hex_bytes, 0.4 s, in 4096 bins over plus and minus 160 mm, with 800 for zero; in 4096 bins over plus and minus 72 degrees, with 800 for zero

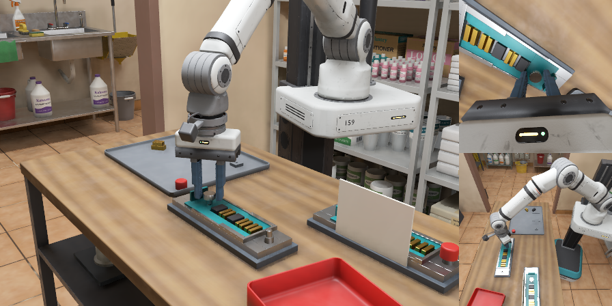R -39 380 842, 0 100 0, -97 0 24, 30. Base. Camera 1316, 0 34 94, 100 0 0

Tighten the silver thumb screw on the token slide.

7EB8047F57FE80035BBC5800800800
